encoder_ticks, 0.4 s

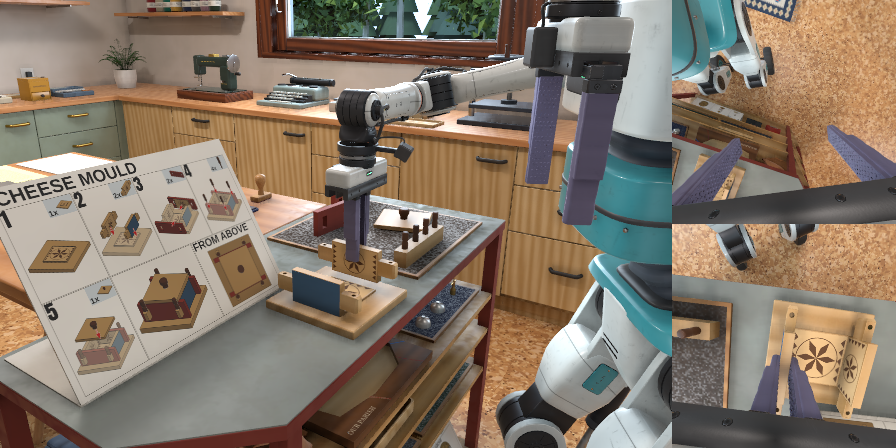R joints 73 23 -81 88 -105 92 -86, 480 -84 77, 0 0 -100, 50 86 0, 13. L joints 113 73 -77 137 -58 108 -110, 262 271 305, 0 0 -100, 0 100 0, 128. Torso joints 340. Base. Camera 446 824 462, 7 -94 -34, -100 -8 0
2881,2311,1126,3055,849,3093,1072,13,3335,2873,1175,3607,1385,3275,801,128,340,0,0,2048

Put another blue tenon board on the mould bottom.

2875,2310,1122,3051,842,3084,1071,0,3335,2873,1175,3607,1385,3275,801,128,340,0,0,2048
